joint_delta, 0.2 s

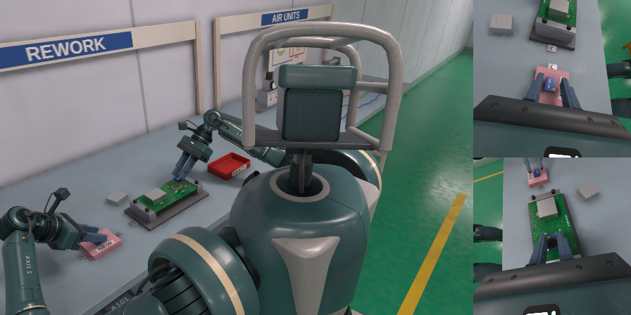R joints 56 31 -35 82 -87 90 -52, 534 -112 87, 0 73 -68, 100 0 0, 21. L joints 43 38 -24 86 -85 91 -60, 509 183 41, 2 -76 -65, -100 -4 1, 34. Torso joints 316. Base. Camera -220 422 655, 60 -64 -49, -72 -69 1

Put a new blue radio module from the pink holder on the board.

R471545538538491490538479 L491501500501496491496466 B500500500
